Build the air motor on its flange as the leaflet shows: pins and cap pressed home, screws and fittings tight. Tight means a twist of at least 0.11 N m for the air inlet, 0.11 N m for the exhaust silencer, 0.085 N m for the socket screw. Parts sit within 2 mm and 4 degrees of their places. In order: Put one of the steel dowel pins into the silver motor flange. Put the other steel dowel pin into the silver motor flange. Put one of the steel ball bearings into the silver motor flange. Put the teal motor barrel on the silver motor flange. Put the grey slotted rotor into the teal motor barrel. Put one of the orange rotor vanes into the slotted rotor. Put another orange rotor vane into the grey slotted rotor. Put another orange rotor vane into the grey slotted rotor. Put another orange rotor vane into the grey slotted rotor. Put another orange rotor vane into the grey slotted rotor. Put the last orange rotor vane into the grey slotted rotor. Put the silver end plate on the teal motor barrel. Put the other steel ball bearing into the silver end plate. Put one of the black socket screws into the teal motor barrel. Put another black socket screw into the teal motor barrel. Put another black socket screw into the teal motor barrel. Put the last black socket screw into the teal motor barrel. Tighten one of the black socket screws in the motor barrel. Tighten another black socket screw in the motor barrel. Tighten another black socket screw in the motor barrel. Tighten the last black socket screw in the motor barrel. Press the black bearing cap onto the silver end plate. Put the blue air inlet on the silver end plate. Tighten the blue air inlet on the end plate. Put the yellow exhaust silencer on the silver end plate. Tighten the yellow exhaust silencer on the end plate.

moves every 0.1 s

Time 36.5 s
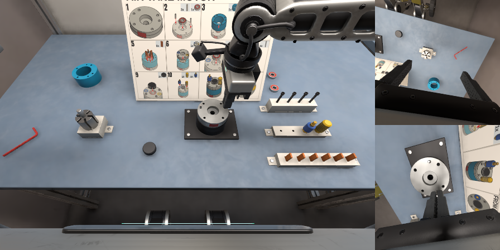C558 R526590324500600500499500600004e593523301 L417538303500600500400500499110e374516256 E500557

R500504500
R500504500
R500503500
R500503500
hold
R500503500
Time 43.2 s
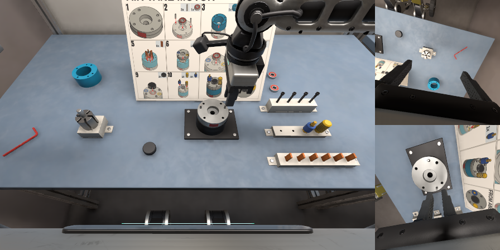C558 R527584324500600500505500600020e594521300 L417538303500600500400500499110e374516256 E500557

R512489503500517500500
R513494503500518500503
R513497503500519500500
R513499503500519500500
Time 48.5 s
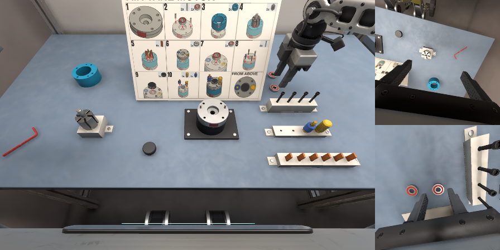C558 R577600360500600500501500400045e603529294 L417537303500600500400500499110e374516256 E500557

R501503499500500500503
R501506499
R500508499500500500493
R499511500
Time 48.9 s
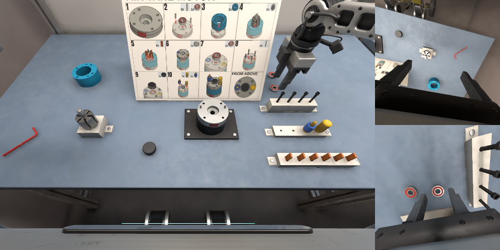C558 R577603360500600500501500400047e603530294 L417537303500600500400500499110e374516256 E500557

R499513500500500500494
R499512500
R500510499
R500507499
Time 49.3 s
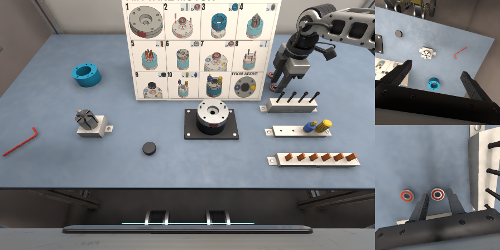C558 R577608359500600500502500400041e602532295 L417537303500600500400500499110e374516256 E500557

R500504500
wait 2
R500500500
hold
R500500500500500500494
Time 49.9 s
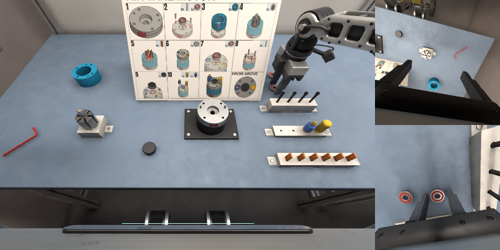C558 R577609359500600500501500400041e602533295 L417537303500600500400500499110e374516256 E500557

R500502500
R499503500500500500466
R499503501
hold
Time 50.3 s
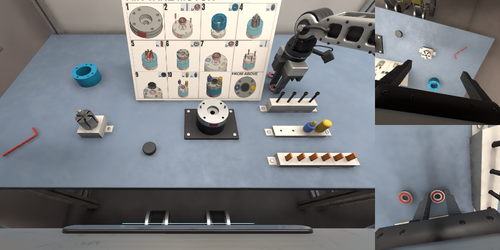C557 R577609360500600500501500400031e601533295 L417537303500600500400500499110e374516256 E500557

R500502500
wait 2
R500499499
R500494498
R501484499e503489499
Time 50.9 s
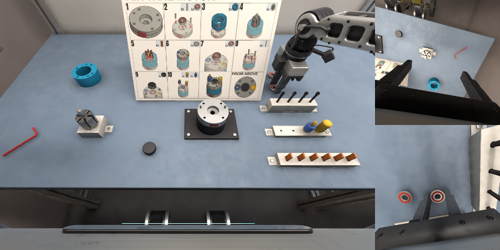C558 R577608359500600500502500400031e602533295 L417537303500600500400500499110e374516256 E500557

R501475500
R501468500
R502464500
R501462496
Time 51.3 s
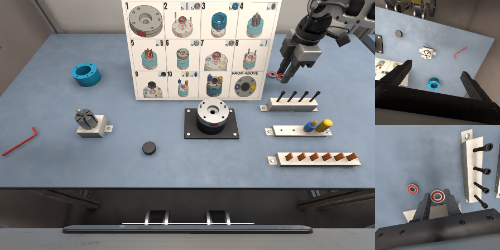C557 R577592362500600500502500400031e604523296 L417534305500600500400500498110e375513257 E500557

R500463491
R495469481
R489477471
R485485465
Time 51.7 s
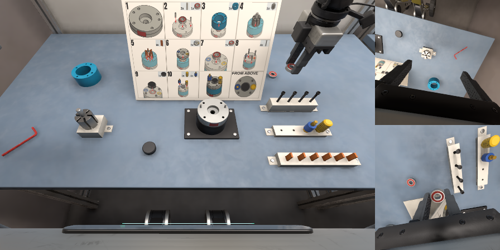C557 R575579354500600501502501400031e610517290 L417534305500600500400500498110e375513257 E500557

R481492463499498500500
R475497467499495500500
R468499473500492500500
R463501480500490500500e493495508
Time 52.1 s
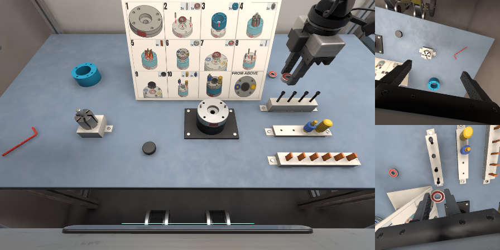C557 R564576339500600501509501400031e613516286 L417534305500600500400500498110e375513257 E500557

R461502484499489500500
R461503485499488500500
R461504485500487501500
R461503487500488501500
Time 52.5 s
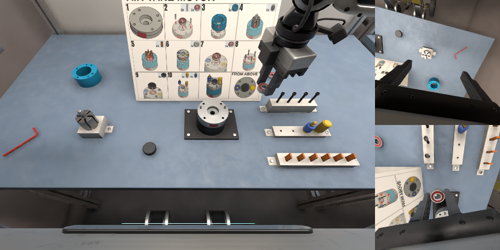C558 R548581330500600500526500404031e607518290 L417538303500600500400500499110e374516256 E500557

R461503488500488500500
R462502487500488500500e477496518
R462502487500488500500
R464505488500489500500
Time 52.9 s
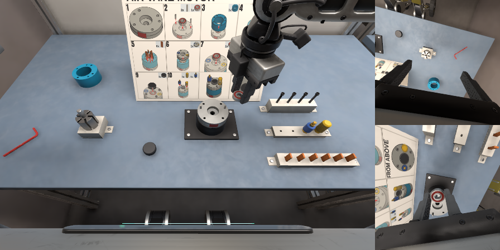C558 R531582324501600501543500410031e597517298 L417538303500600500400500499110e374516256 E500557

R467510490499491501500
R474516495499495501500
R482520499
R490517500
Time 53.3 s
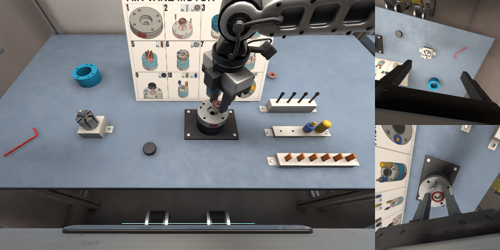C558 R519589321500600500551500414031e587520304 L417538303500600500400500499110e374516256 E500557

R495510500
R498504500
hold
hold
R500500501
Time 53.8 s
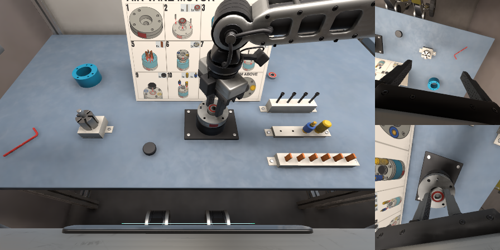C558 R518591321500600500551500414031e586522304 L417538303500600500400500499110e374516256 E500557

hold
R499501502
hold
hold
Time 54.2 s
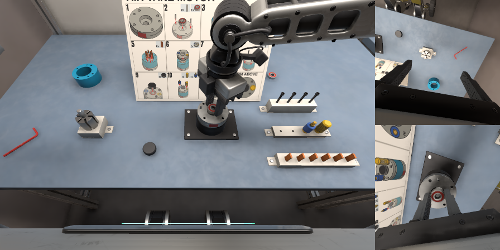C558 R517592322500600500551500414031e586522304 L417538303500600500400500499110e374516256 E500557

hold
R501500500
hold
R501500501
hold
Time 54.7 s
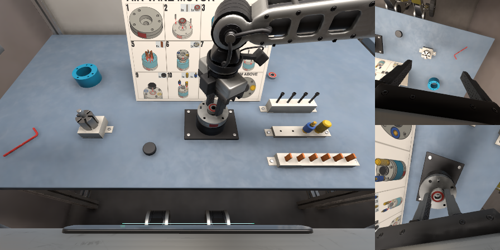C558 R518592322500600500551500414031e586522304 L417538303500600500400500499110e374516256 E500557

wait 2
R500501500
R500503500
R500504500
R500503499
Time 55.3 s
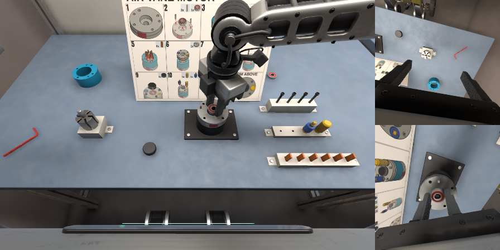C558 R518592322500600500551500414031e586522304 L417538303500600500400500499110e374516256 E500557

R500504499
hold
hold
hold
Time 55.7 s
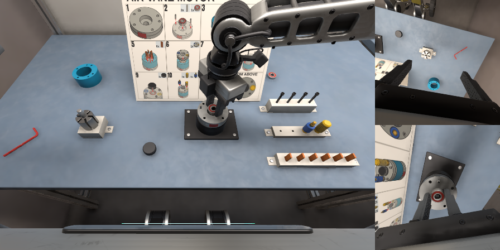C557 R518593322500600500551500414031e586523304 L417538303500600500400500499110e374516256 E500557

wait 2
R499503500
R500503500
R501504501
hold
R501503500
R502503500
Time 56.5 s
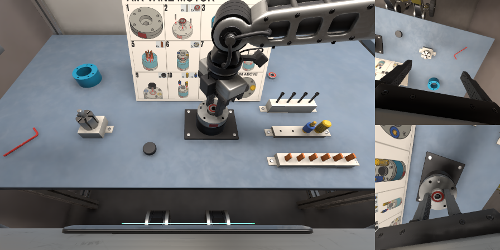C557 R518593322500600500551500414031e586523305 L417538304500600500400500499110e374516256 E500557

hold
R502504499
R501504498
hold
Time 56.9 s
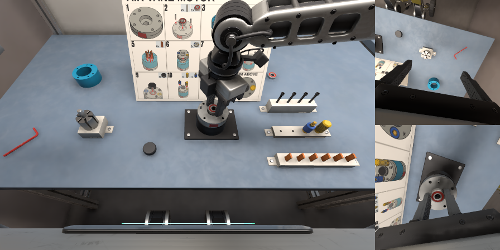C557 R518593322500600501551501414031e587523304 L417538303500600500400500499110e374516256 E500557

R500503498
R499504498
hold
R501503499
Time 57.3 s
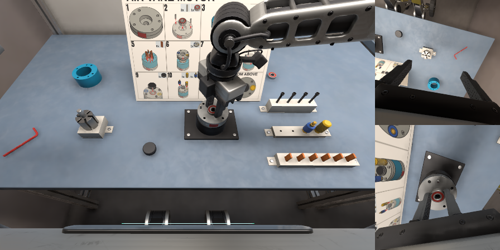C558 R518593322500600500551500414031e586523304 L417538303500600500400500499110e374516256 E500557

hold
R501503500
R501504500
R501505500
hold
R501506500
hold
R501506500500500499500
hold
R501505500
R501504500
R501503499
R500503500
R500503501
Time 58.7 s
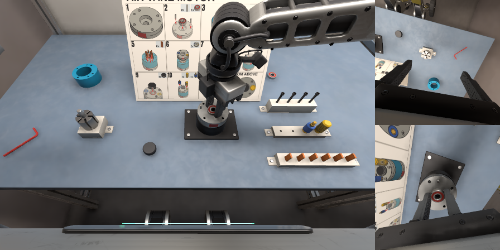C557 R518593322500600500551500414031e586523305 L417538303500600500400500499110e374516256 E500557

R501503501
R502503501
hold
R502504500
hold
R503503499
R502504499
R502504498
R501503498
hold
